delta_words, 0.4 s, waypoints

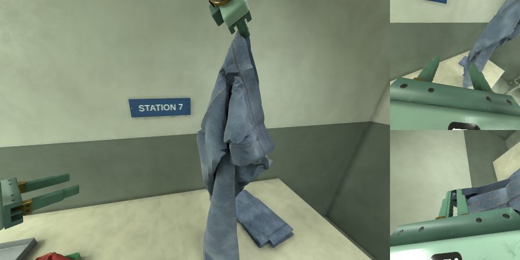R 136 -135 432, 59 34 73, 19 81 -55, 10. L -326 244 265, 54 25 80, 83 0 -56, 66. Base. Head -12 20. Camera 1719, 0 34 94, 100 0 0

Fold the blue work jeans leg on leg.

R up 1 near 1 tipaway 0 close 4 L near 1 tipnear 1 tipleft 1 B500500500 E504499
